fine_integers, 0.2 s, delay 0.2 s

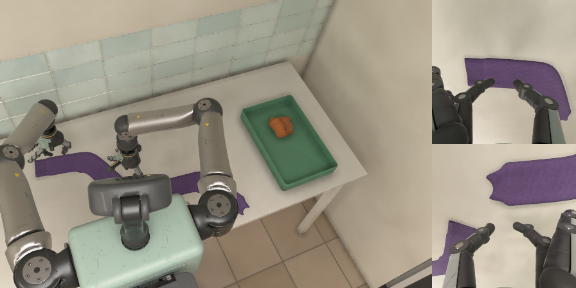R 501 -92 872, 1 0 -100, 90 43 1, 32, tips 0 -26 145, 23 99 132, 0 24 146, -23 102 129. L 676 156 873, 2 0 -100, -14 -99 0, 32, tips 0 26 145, 23 -103 129, 0 -24 147, -23 -99 132. Base. Camera -305 68 2364, 46 -30 -84, -39 -91 11
50143,-9215,87197,16732,26506,79,3188,0,-2577,14514,2303,9902,13237,0,2381,14642,-2303,10242,12911,67634,15643,87342,-31311,2148,-253,3172,0,2568,14483,2303,-10290,12866,0,-2373,14662,-2303,-9887,13247,0,0,0

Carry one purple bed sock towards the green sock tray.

50215,-9292,87219,16745,26519,117,3154,0,-2568,14522,2303,10258,12890,0,2351,14672,-2303,10251,12902,67626,15516,87306,-31334,2155,-238,3247,0,2634,14492,2303,-10207,12907,0,-2409,14671,-2303,-10287,12852,-502,6587,0
